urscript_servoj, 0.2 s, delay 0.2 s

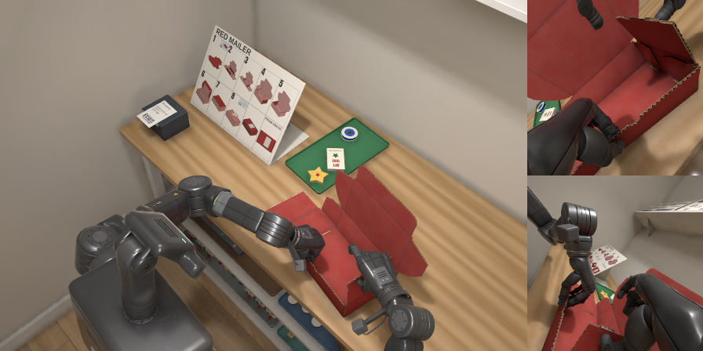R joints 54 49 -19 103 107 -65 -36, 517 -175 968, 21 53 -82, 30 76 57, 41, tips 15 9 117, 15 86 118, 6 44 75, -10 40 66, -22 39 60. L joints 79 12 -66 106 41 -99 62, 492 -45 856, -4 0 -100, -97 25 4, 0, tips 14 -37 124, 19 -50 126, 4 -50 125, -12 -48 122, -27 -49 109. Torso joints 179. Base. Camera -24 -469 2045, 41 48 -78, 75 -66 -1
servoj([0.9370, 0.8511, -0.3387, 1.8049, 1.8664, -1.1398, -0.6226]) # right
rq_move(146) # right
set_thumb([0.015, 0.009, 0.117]) # right
set_index([0.015, 0.086, 0.118]) # right
set_middle([0.006, 0.044, 0.075]) # right
set_ring([-0.010, 0.040, 0.066]) # right
set_little([-0.022, 0.039, 0.060]) # right
servoj([1.3727, 0.2170, -1.1510, 1.8539, 0.7172, -1.7210, 1.0866]) # left
rq_move(255) # left
set_thumb([0.014, -0.037, 0.124]) # left
set_index([0.019, -0.050, 0.126]) # left
set_middle([0.004, -0.050, 0.125]) # left
set_ring([-0.012, -0.048, 0.122]) # left
set_little([-0.027, -0.049, 0.109]) # left
set_torso([0.179])
set_base([0.000, 0.000, 0.0000])

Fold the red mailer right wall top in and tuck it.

servoj([0.9529, 0.8275, -0.3530, 1.7814, 1.8711, -1.1562, -0.6432]) # right
rq_move(147) # right
set_thumb([0.016, 0.009, 0.117]) # right
set_ring([-0.010, 0.040, 0.067]) # right
set_little([-0.021, 0.039, 0.060]) # right
servoj([1.3674, 0.2210, -1.1545, 1.8524, 0.7150, -1.7176, 1.0852]) # left
rq_move(253) # left
set_thumb([0.016, -0.059, 0.116]) # left
set_index([0.019, -0.038, 0.120]) # left
set_middle([0.005, -0.046, 0.123]) # left
set_ring([-0.012, -0.047, 0.121]) # left
set_base([0.000, 0.000, -0.0002])
